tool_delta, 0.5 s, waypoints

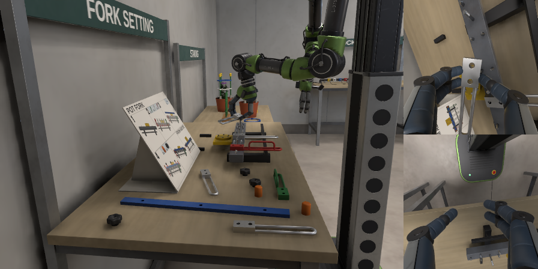R 487 264 1492, -11 99 -8, -15 -10 -98, 45, tips 0 -32 146, 12 30 147, -12 31 146. L 153 254 1351, -32 89 32, 74 45 -50, 24, tips 0 20 144, 12 -21 146, -12 -21 145. Base. Camera 396, -1 24 97, 100 4 0

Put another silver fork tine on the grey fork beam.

R500500500500500500501t500500500i500500500m500499500 L522494511506472417485t500480493i500518493m500517494 B500500500
